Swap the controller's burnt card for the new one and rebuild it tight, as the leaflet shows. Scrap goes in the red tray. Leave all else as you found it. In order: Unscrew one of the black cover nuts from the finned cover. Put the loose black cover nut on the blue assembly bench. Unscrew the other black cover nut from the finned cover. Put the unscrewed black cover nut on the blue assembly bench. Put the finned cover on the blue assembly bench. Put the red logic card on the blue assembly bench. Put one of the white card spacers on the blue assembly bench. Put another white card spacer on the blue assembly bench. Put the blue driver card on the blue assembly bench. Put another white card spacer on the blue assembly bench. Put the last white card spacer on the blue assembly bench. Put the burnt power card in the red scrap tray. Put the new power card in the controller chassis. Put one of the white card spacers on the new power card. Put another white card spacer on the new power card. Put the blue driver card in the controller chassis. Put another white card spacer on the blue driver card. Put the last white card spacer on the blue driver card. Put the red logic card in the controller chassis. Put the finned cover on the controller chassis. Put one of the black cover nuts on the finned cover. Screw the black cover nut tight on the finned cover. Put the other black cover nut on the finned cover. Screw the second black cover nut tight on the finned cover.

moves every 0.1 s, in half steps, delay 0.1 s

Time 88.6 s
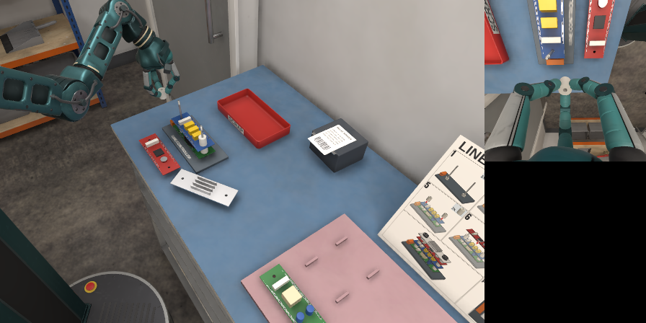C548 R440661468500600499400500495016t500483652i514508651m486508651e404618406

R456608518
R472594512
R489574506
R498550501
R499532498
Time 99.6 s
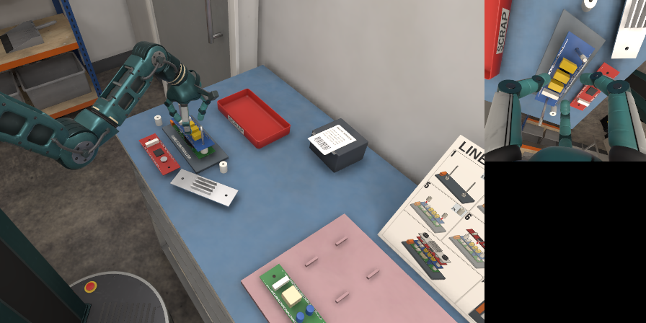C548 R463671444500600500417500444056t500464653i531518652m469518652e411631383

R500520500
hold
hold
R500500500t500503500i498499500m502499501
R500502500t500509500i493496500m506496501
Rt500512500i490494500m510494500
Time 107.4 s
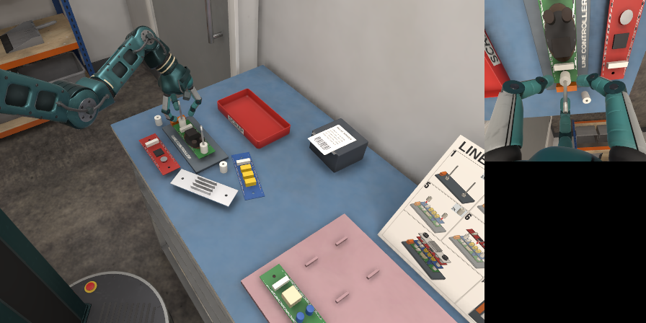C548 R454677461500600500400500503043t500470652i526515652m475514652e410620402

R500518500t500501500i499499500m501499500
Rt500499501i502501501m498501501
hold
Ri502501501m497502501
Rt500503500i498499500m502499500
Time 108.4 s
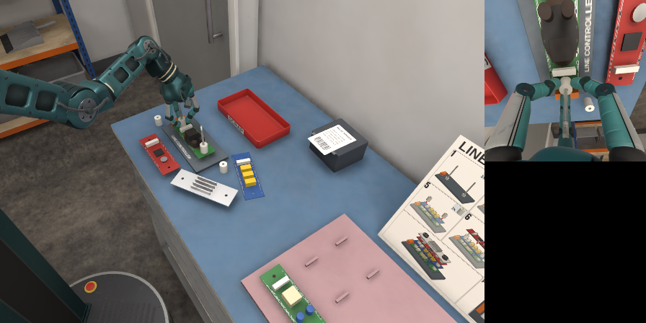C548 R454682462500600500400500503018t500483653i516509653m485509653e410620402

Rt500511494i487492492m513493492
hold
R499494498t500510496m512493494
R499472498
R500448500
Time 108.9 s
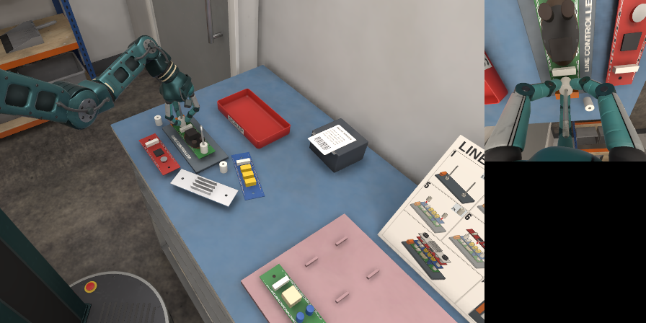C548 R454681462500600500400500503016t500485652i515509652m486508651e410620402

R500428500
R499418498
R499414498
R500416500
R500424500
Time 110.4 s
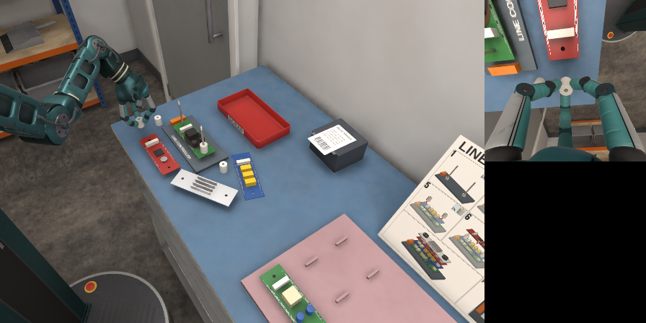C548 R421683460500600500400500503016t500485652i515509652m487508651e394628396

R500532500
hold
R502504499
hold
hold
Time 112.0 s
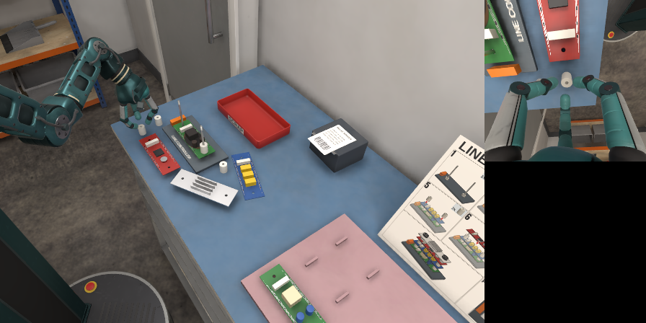C548 R423680460500600500400500503030t500477652i521512652m480511652e394629395

R579430459500496500500
R590438455498496501500
R595448451498496501500m499500500
R597462450500496500500
R601472449499496498500
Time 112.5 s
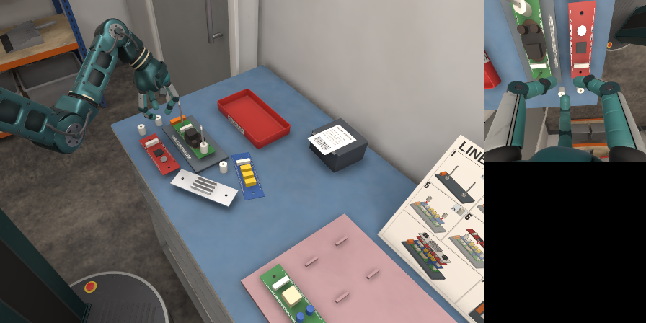C548 R444662448499600500400499499032t500476652i521512652m480512652e403629391

R602484448499494498500
R599492450499494498500
R581498458500496500500
R557500469
R528502484
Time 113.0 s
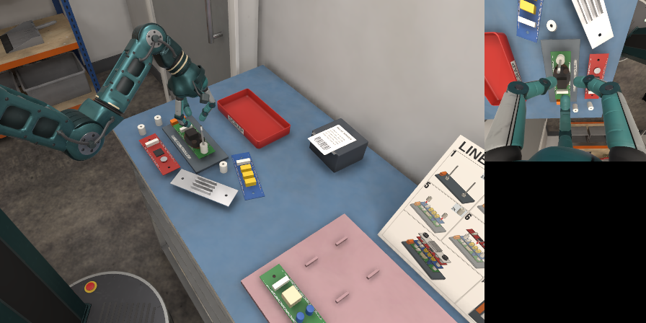C548 R469658435499600500400499495032t500475652i521512652m479512652e415628387

hold
R500500500
hold
hold
R501516502
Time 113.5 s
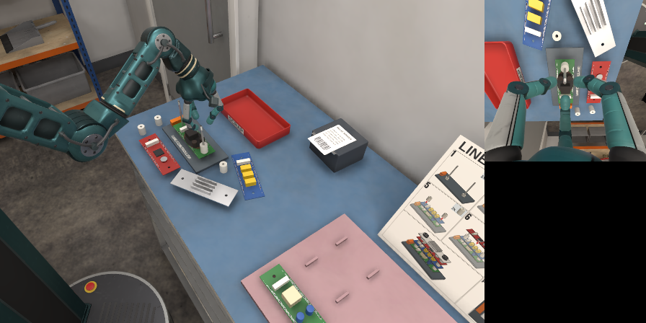C548 R473659433500600500400500495032t500475652i521512652m479512652e417628386

R501536502499498498500
R498556501
R498566501
R500570500
R500568500
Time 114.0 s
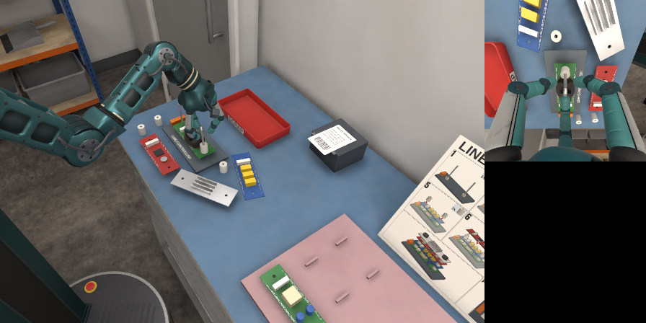C548 R473669433500600500400500494032t500475652i521512652m479512652e415630384

R499554498
R499536498
R500518500
hold
hold
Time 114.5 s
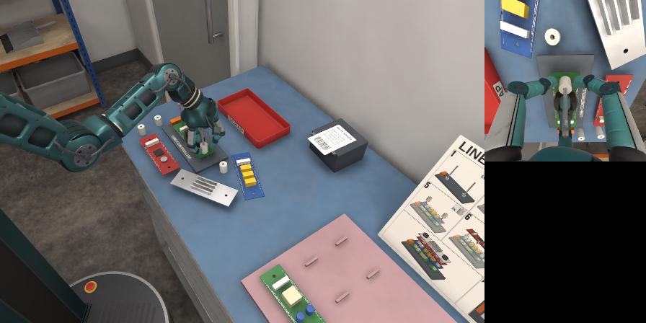C548 R473682433500600500400500494032t500475652i521512652m479512652e413631382

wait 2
Rt500505500i495497500m504498500
R500502500t500510500i491495500m508495500
Rt500503499i496498498m504498498
Rt500506497i491495496m509495496
Rt500499500i499500500m502499500
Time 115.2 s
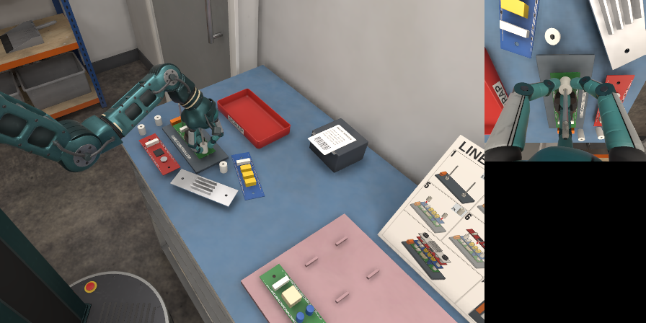C548 R473682433500600500400500494020t500482652i516509652m484509652e413631382

R500494500t500502500i497498499m502499500
R500472500t500506498i492496496m506496497
R500446500t500510496i487492493m512493494
R500426500m512493494
R500416500m511494494
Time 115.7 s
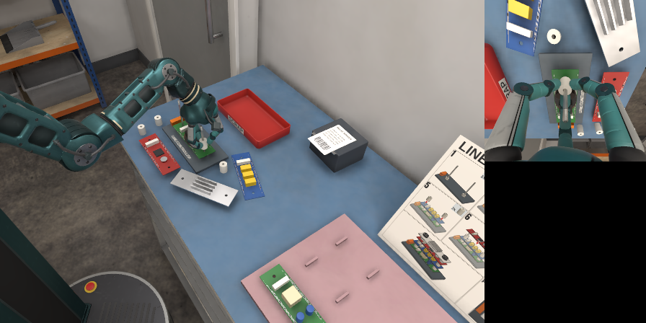C548 R473676433501600500400501494017t500483651i514508651m486508651e414631382

R500412500
R501416504
R512426521500494500500
R524444544500486500500
R538482569499476503500
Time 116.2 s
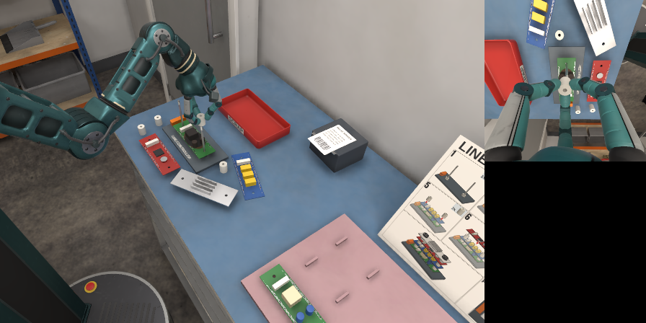C548 R474654435501600501400501492016t500483651i514508651m486508651e418626388

R545520584499466503500
R537558567500462500500
R521586541502462499500
R509610520504464499500
R506620511504466499500
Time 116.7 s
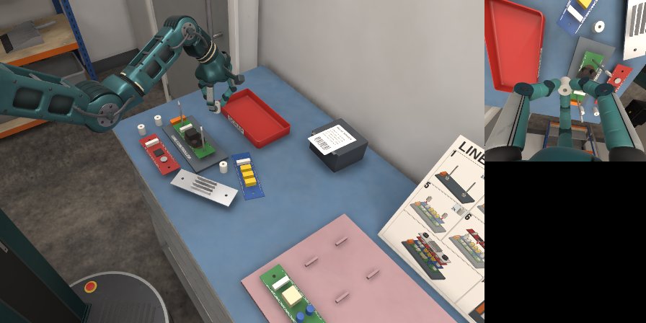C548 R483662452499600499407499464016t500483651i514508651m486508651e425617396

R503610503502474499500
R503588501502484499500
R500560500502492499500
R499538498
R499518498
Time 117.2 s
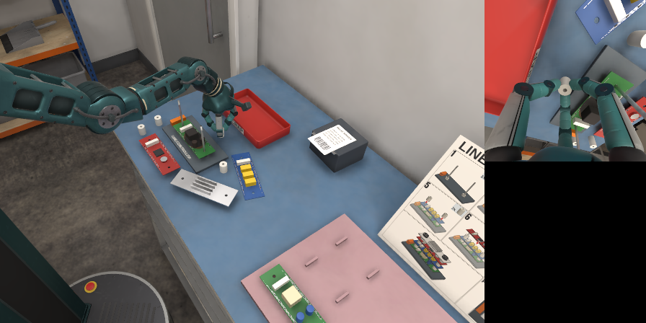C548 R484687453499600499416499445016t500483651i514508651m486508651e427617395

hold
hold
hold
hold
hold
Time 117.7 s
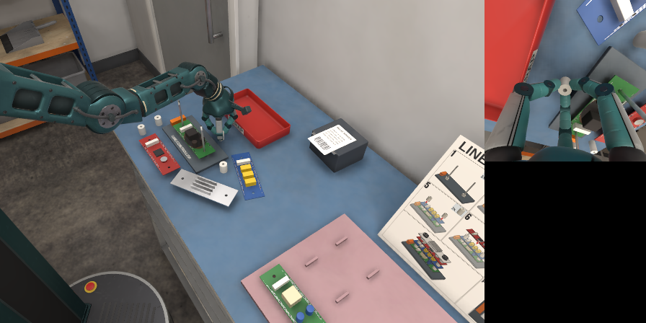C548 R484689453499600500416500445016t500483651i514508651m486508651e427616395

Rt500504498i494496497m505497497
R500498500t500499500i499500500m501500500
Ri501500500m499500500
Rt500499500i501501500m499501500
Rt500498500i502501500m498501500
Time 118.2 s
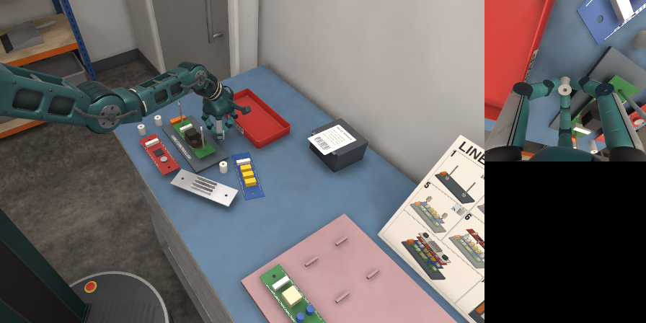C548 R484689453500600500416500445019t500482652i515509652m485508651e427616395

R500496500t500497500i502501500m498501500
R500474500t500492500i507504500m493504500
R496448499i507504500m493504500
R475428494t500494501m494504501
R447418489500498500500i503502501m496502501
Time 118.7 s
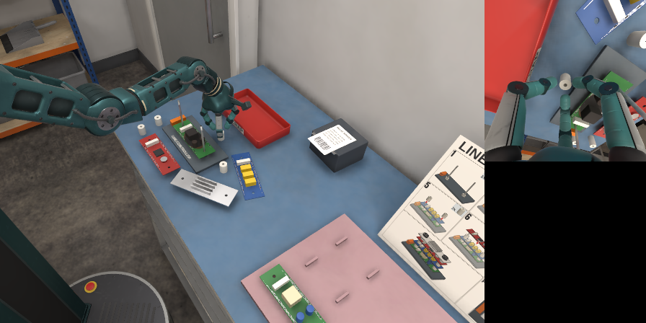C548 R484683453500600500416500446032t500474652i521512652m480512651e426618394

R424414483
R417416481
R431436485
R454460491
R475478494
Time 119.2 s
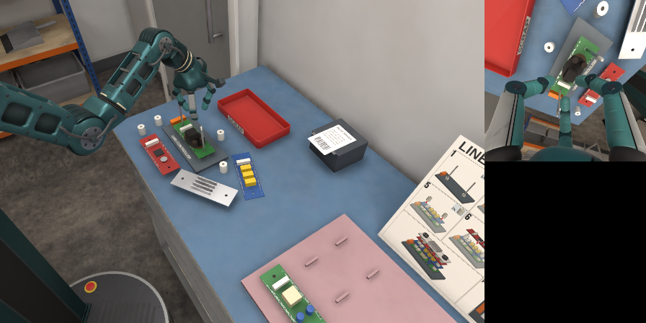C548 R466662450501600501417501445039t500472653i524514653m476514652e415627389

R486488497498498501500
R493494498
hold
hold
hold
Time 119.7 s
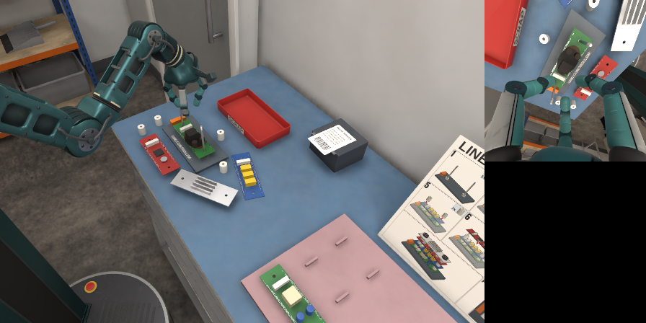C548 R462659449500600500417500444039t500472653i524514653m476514652e413628389

hold
R503518501
R503538501501502502500
R500558500
R500568500
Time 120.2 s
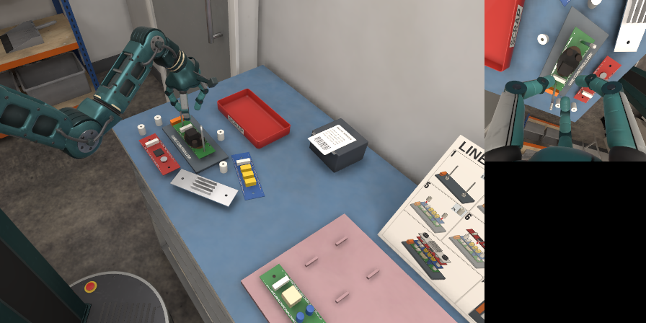C548 R462664449499600500417500445039t500472653i524514653m476514652e413628388

R499576498
R500574500
R500558500
R500538500
R500518500
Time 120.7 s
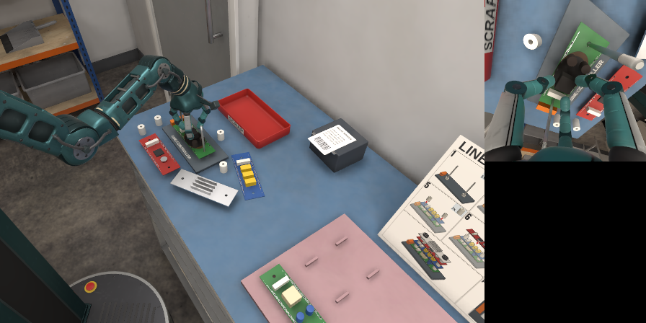C548 R462682449499600500417499445039t500472653i524514653m476514652e411630385

R499506498
Ri501500500
hold
Rt500503500i500500499m502499500
R500502500t500509500i499500500m507496500
Rt500513500i500500501m510494500
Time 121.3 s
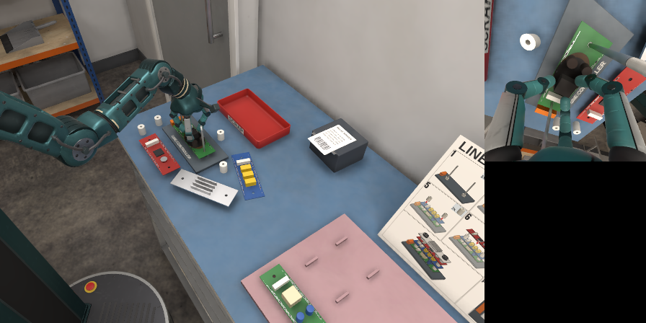C548 R462683449499600500417500445037t500473653i524514652m477513652e411631385

Rt500506500i500500501m503499500
Rt500501498i493496498m504498497
Rt500504495i488493494m509495494
Rt500508495i485491493m513493493
Rt500505497i491495496m509496496
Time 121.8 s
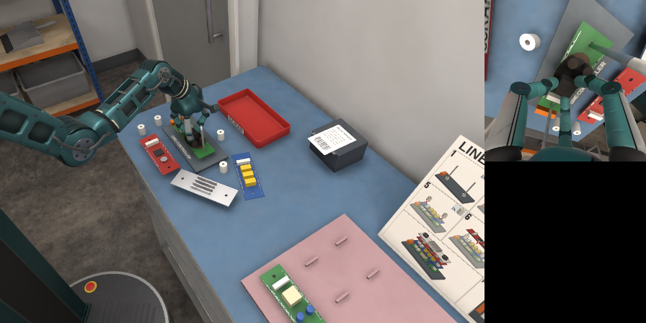C548 R462684449499600500417500445031t500479652i522513652m479512652e411631385

hold
R500488500
R500474500m509496496
R500454500t500504499i491495496m509496496
R500438500
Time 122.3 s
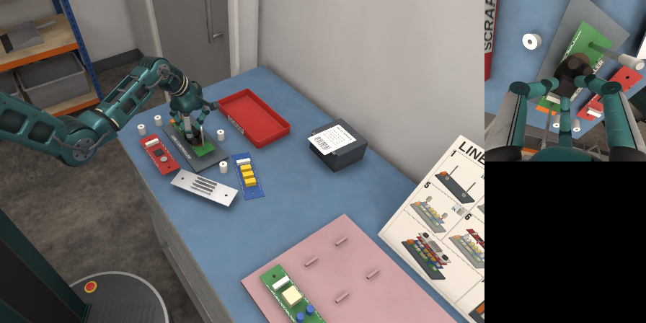C548 R462680449500600500417500445031t500479651i522513652m479512652e411631385

R500430500t500505498i489494495m510495495
R500428500t500506498i488494495m512495495
R500428500t500507497i486493494m513494494
R500430500i486493494m513494494
R500438500i486493494m513494494
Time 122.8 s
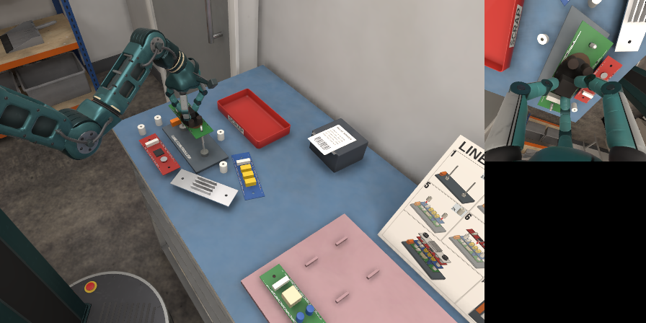C548 R462661449500600501417500445030t500479651i522513652m480512652e413628388

R500448500i486493494m513494494
R500470500i486493494m513494494
Ri486493494m513494494
R500498500i486493494m513494495
Ri486493494m513494495
Ri486493494m513494495
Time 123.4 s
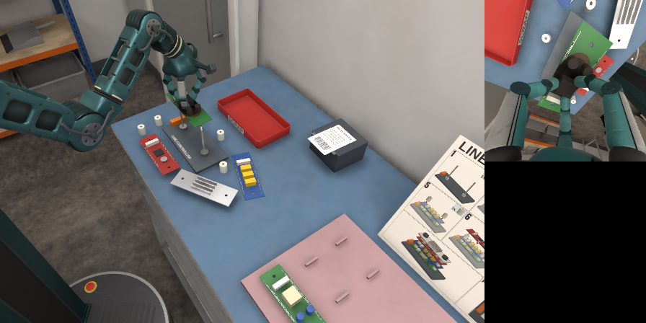C548 R462652449499600500417500445030t500479651i522513652m480512652e415626391

Ri486493494m513494494 B502500507
Ri486493494m513495494 B505500519
Ri486493494m513495494 B508500533
R501502502i486493494m513495494 B511500545
Ri485493493m513495494 B514501556
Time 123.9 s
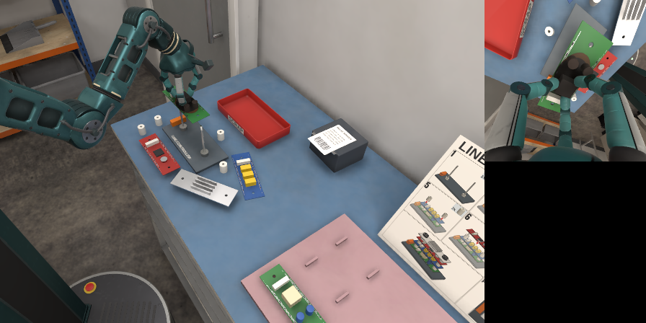C548 R459652454499600500420500441030t500479651i522513652m480512652e415626393

R499500502500498500500i485493493m513495494 B517501565
Rt500506498i485494494m513495495 B518501570
Ri486494494m513495494 B519501574
Ri485494494m514495494 B520501576
Ri485494493m514495494 B519501575
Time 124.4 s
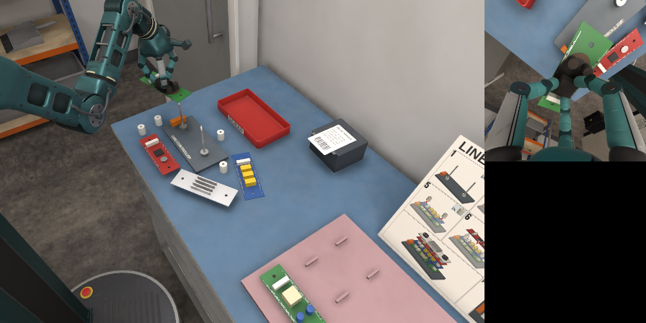C548 R440652474499600500437500422030t500479651i522513652m480512652e411626405

Ri485494493m514495494 B518501571
Ri485494493m514495494 B516501565
Ri485494494m514495494 B514501556
Ri485494494m514495494 B512501545
R500498498i485494493m514495494 B509500533
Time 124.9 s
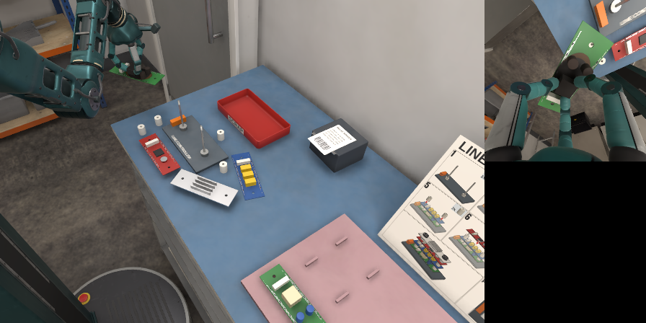C548 R415653490499600500458500409030t500479652i522513651m480512652e405626415

Ri485494493m514495494 B505500519
R502498499i485494493m514496494
R503498497i485494493m514496494
Ri485494494m514496494
Ri485494494m514496494
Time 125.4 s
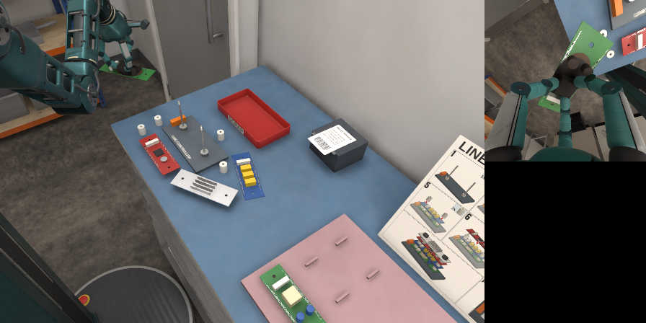C548 R409652493499600500465500406030t500479652i522513651m480512652e404626418

Ri485494494m514496494
Ri485494493m514496494
Ri485494493m514496494
Ri485494493m514496494
Ri485494494m514496494
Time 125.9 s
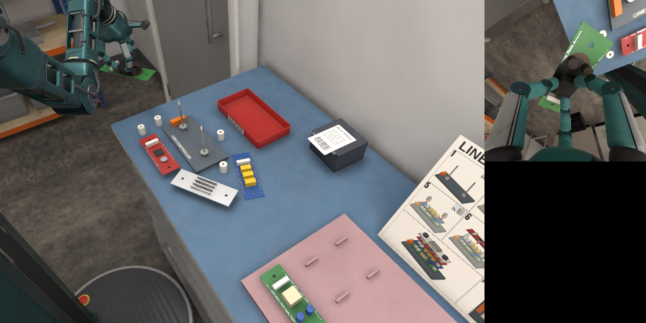C548 R409652493499600500464500407030t500479652i522513651m480512652e404626418

Ri485494494m514496494
R500502500t500505498i485494494m514496494
R500512500i485494493m514496494e500512500
R500528500i484494493m514496494e500528500
R501536498i484494493m514496494e499538502
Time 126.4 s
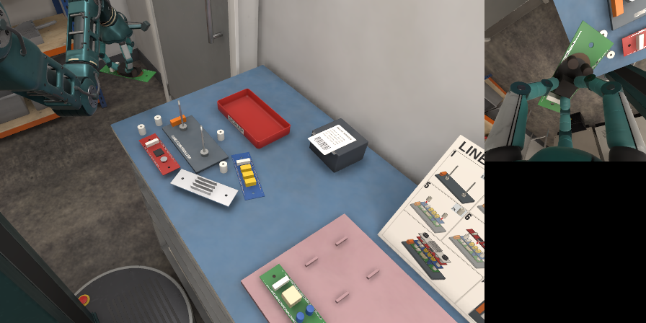C548 R409654492499600500464500407030t500479652i522513651m480512652e404627418

R500530500i484494493m514496494e499534502
R500516500i484494493m514496494e499520502
Ri484494493m514496494
Ri484494493m514496494
Ri484494493m514496494
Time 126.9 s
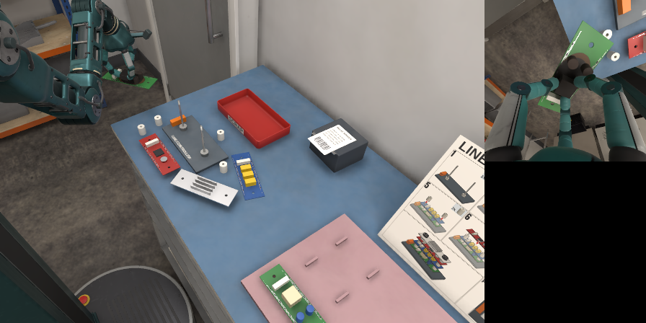C548 R409660492499600500464500407030t500479652i522513651m480512652e404633418

Ri484494493m514496494
Ri484494493m514496494
R518504497500504500500i484494493m514496494
R543508493500508500500i484494493m514496494
R574512487500512500500i484494493m514496494
R598516483500518500500i484494493m515496494
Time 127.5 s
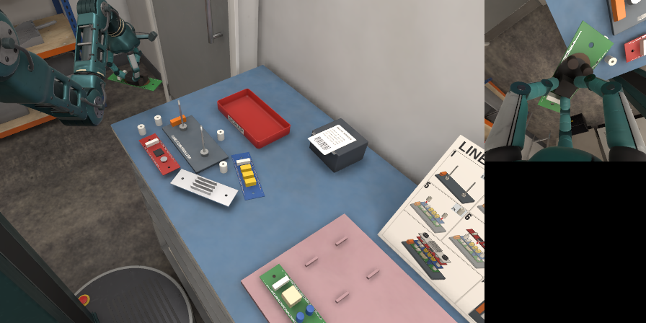C548 R415661491499600500461500408030t500479652i522513651m480512652e405634417

R611518481498520499500i484494493m515496494
R615520482498520499500i484494493m515496494
R615520482498520499500i484495493m515496494
R615520482500522500500i484495493m515496494
R615520480500522500500i484495493m515496494
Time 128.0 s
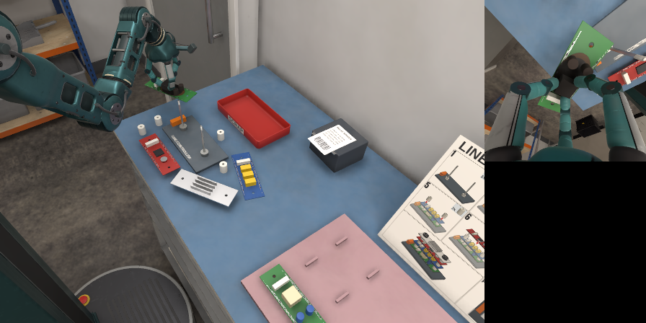C548 R445666486499600499444498417030t500479652i522513651m480512652e417634414

R617520480499522498500i484495493m515496494
R617518480499520498500i484495493m515496494
R615518482501520498500t500504498i484495493m515496494
R615518482501522498500i484495493m515496494
R613520481499522498500i484495493m515496494
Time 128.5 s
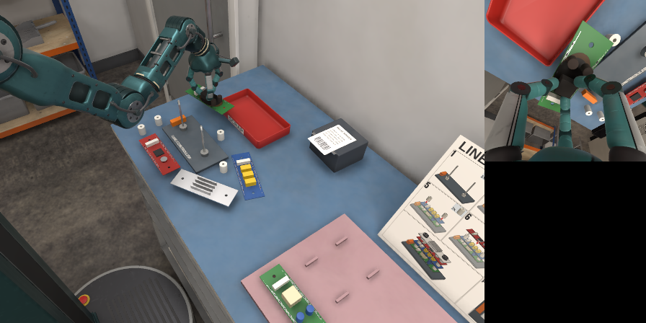C548 R476672481498600498429498429030t500479651i522513651m480512652e431631414

R613520481498520499500i484495493m515496494
R613518481500520500500i484495493m515496494
R595514485501518498500i484495493m515496494
R572510489501514498500i484495493m515496494
R539506494i484495493m515496494
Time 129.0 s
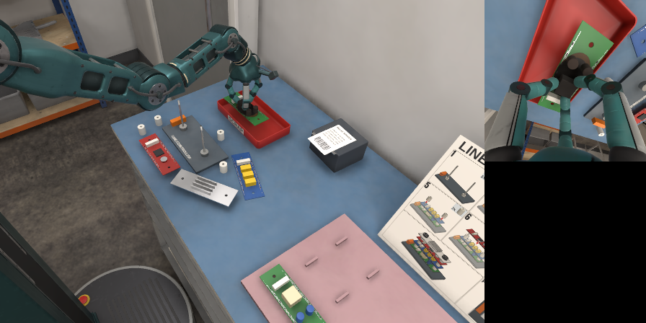C548 R504677476498600497418496443030t500479651i522513651m480512652e447619417

R513500499501502498500i484495493m515496494
R499500502i484495493m515496494
Rt500504499i484495493m515496494
R500500500501500498500i484495493m515496494
Ri484495493m515496494
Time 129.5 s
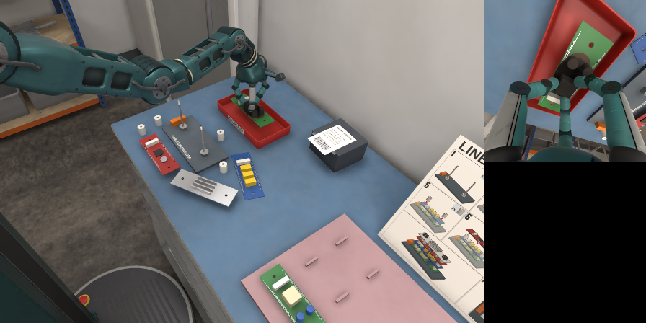C548 R507678475498600498416497445030t500479652i522513651m480512652e450616418

Ri484495493m515496494
Ri484495493m515496494
Ri484495493m515496494
R500512500i484495493m515496494
R500528500502500499500i484495493m515496494
R502542501i484495493m515496494
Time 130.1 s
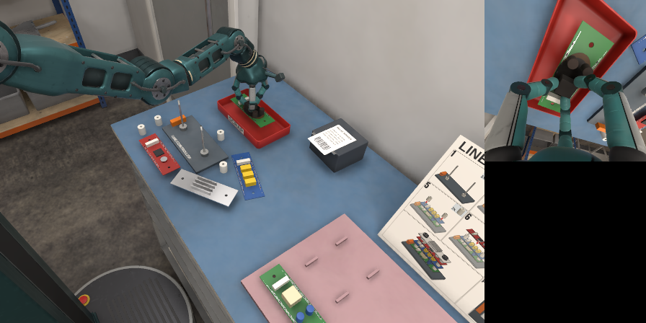C548 R508679475499600498416498445030t500479652i522513651m480512652e450616418

R502548499502502499500i484495493m515496494
R502538501i484495493m515496494
R500524500i484495493m515496494
R500508500i484495493m515496494
R500502500i484495493m515496494
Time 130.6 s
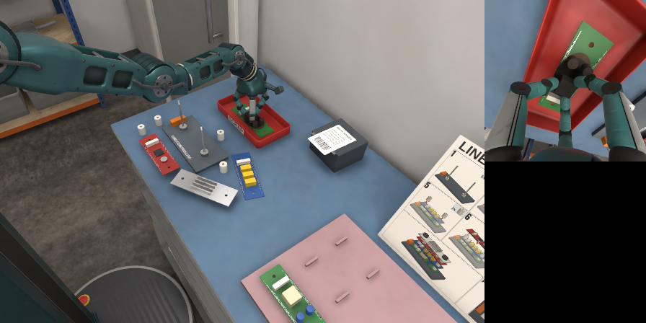C548 R508689476500600499416499446030t500479652i522513651m480512652e451615419

Ri484495493m515497494
Ri484495493m515497494
Ri486495494m513496495
Rt500502500i493498498m506499498
Rt500499500i500500501m500500501
Ri501500500m499501500
Rt500498500i501501500m499501500
Rt500498500i502501500m498501500
R500500500t500496500i504502500m497502500
R500484500
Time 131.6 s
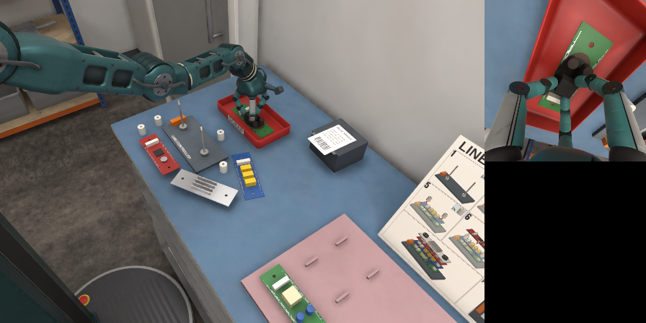C548 R508689476500600499416500446034t500477652i523513652m478513652e451614419

R500462500i505503500m497502500
R500446500t500497500i502501500
R499444498t500497500
R498460499i498499500
R500484500t500498500i499499500
